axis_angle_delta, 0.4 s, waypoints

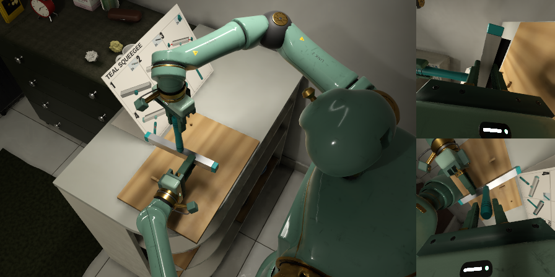R 518 -63 283, 0 1 -100, 96 -28 0, 30. L 473 -46 144, 1 -100 -1, 0 1 -100, 25. Base. Camera 131 428 1090, 29 -49 -82, -88 -48 -2

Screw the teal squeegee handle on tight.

right position: -0.1 0.0 -0.1; rotation: 0.00 -0.01 1.00 53.4
left position: 0.0 0.0 0.1; rotation: -0.55 -0.84 -0.01 0.2; gripper: 0.0
base: 0.0 0.0 0.0
